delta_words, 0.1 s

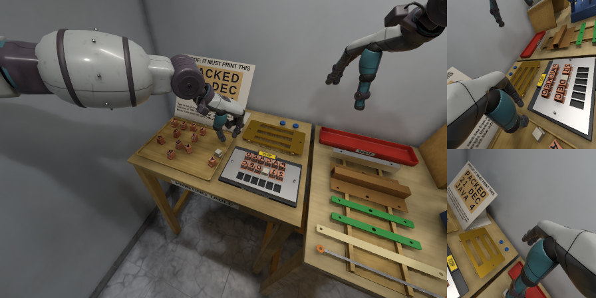R 343 234 459, 0 100 0, -5 0 100, 119, tips 21 -14 152, 30 130 154, 6 130 154. L 19 403 459, 0 100 1, -88 1 -47, 11, tips 21 -36 153, 23 -80 155, 9 -55 93. Base. Head -3 46. Camera 488, 0 72 70, 100 0 0

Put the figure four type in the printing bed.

R right 0 tipaway 0t500500500i500500500m500500500 L left 38 down 1 away 31 cw 10 close 1t501500500i500500500m500500500 B500500500
